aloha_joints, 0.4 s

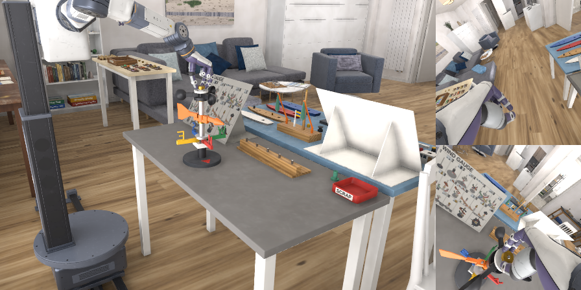R joints 34 102 -54 118 71 -35 31, 440 -464 314, 0 0 -100, 100 1 0, 19, tips 14 29 124, 24 59 124, 5 66 125, -10 43 56, -22 42 51. L joints 49 102 -26 128 85 -75 57, 418 403 513, 5 -13 -99, -94 -35 0, 0, tips 15 -38 125, 16 -56 126, 6 -44 74, -10 -40 66, -22 -39 59. Torso joints 809. Base. Camera -225 -1683 598, 49 80 -36, 85 -52 0
[0.855, 1.772, -0.452, 2.235, 1.489, -1.315, 0.990, 0.00, 0.015, -0.038, 0.125, 0.016, -0.056, 0.126, 0.006, -0.044, 0.074, -0.010, -0.040, 0.066, -0.022, -0.039, 0.059, 0.602, 1.783, -0.936, 2.057, 1.239, -0.611, 0.547, 0.20, 0.014, 0.029, 0.124, 0.024, 0.059, 0.124, 0.005, 0.066, 0.125, -0.010, 0.043, 0.056, -0.022, 0.042, 0.051, 0.809, 0.000, 0.000, 0.000]

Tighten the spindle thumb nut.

[0.851, 1.761, -0.442, 2.236, 1.484, -1.328, 0.995, 0.00, 0.014, -0.039, 0.124, 0.016, -0.056, 0.126, 0.006, -0.044, 0.075, -0.010, -0.041, 0.066, -0.021, -0.039, 0.059, 0.600, 1.780, -0.940, 2.046, 1.233, -0.609, 0.552, 0.16, 0.019, 0.029, 0.124, 0.024, 0.060, 0.124, 0.005, 0.066, 0.125, -0.011, 0.043, 0.056, -0.022, 0.041, 0.051, 0.809, 0.000, 0.000, 0.000]
